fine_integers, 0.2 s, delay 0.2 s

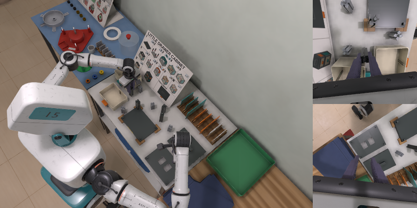R 357 -380 243, 0 0 -100, 77 64 0, 40. L 552 106 87, 0 0 -100, -100 3 0, 21. Base. Camera 30 -464 1402, 37 26 -89, 65 -76 5
35651,-38040,24348,-13267,-28471,21,3971,55222,10584,8679,-21816,22584,-25,2109,0,0,0

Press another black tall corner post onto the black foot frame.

35639,-38039,24352,-13272,-28481,44,3971,53921,9930,17604,-21605,22759,64,0,-2,1,1
